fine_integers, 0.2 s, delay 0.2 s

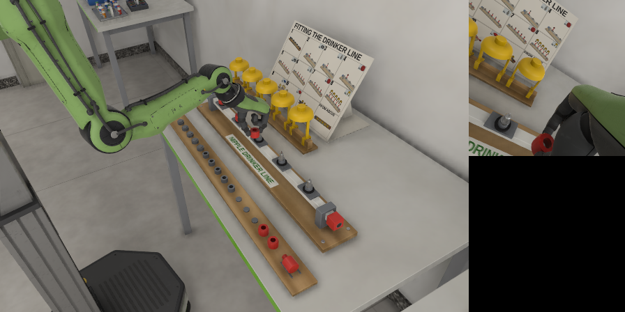R 508 -267 165, -1 0 -100, 95 -32 -1, 11, tips 15 29 124, 16 65 125, 7 45 63, -11 42 56. Base. Camera -48 -939 786, 45 63 -63, 78 -62 -7
50765,-26738,16456,-25487,-18294,105,1062,1522,2932,12397,1600,6525,12512,655,4462,6296,-1072,4240,5586,0,0,0

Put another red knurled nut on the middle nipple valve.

55772,-22301,15952,-24183,-20026,41,0,1631,4212,12025,1768,5148,12117,655,4465,6288,-1074,4243,5578,-2,0,-4
